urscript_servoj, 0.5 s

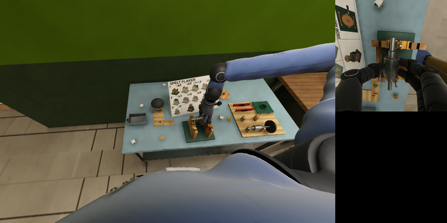R joints 86 62 -113 131 -72 -19 -18, 491 -336 165, 0 -1 -100, -100 7 0, 32, tips 0 -28 176, 15 27 178, -15 27 178. Torso joints 930. Base. Camera 125 -23 898, 53 -11 -84, -20 -98 0
servoj([1.4979, 1.0736, -1.9644, 2.2925, -1.2530, -0.3316, -0.3214])
rq_move(201)
set_thumb([0.000, -0.028, 0.176])
set_index([0.015, 0.027, 0.178])
set_middle([-0.015, 0.027, 0.178])
set_torso([0.930])
set_base([0.000, 0.000, 0.0000])

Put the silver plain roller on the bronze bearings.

servoj([1.5000, 1.0713, -1.9806, 2.2875, -1.2364, -0.3404, -0.3281])
rq_move(227)
set_thumb([0.000, -0.005, 0.167])
set_index([0.015, 0.009, 0.172])
set_middle([-0.015, 0.009, 0.172])
set_torso([0.928])
set_base([0.000, 0.000, -0.0002])
